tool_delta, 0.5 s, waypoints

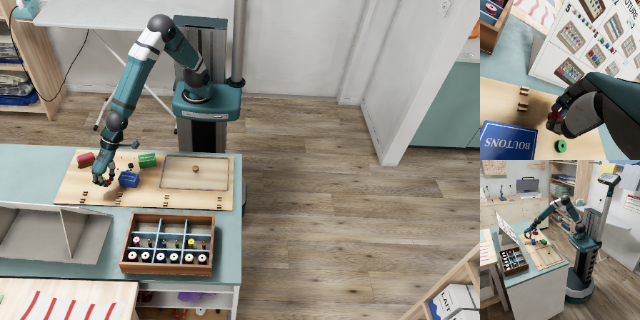R -433 1072 862, 0 100 0, -54 0 -84, 13, tips 15 31 125, 21 60 125, 4 58 126. Base. Camera 1133, 4 73 68, 100 -6 0

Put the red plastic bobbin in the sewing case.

R559504465501500488487t500509498i500495498m500495498 B500500500
